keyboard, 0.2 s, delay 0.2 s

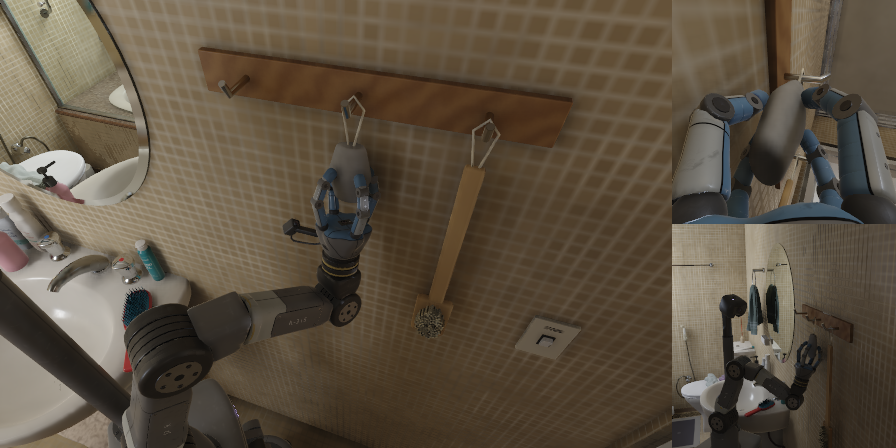R 13 358 434, 10 -95 29, 45 -22 -87, 39, tips 0 -25 125, 27 0 125, 0 27 125, -26 0 125. Camera 1781, -1 72 69, 100 2 0

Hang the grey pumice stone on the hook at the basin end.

> r4 x17
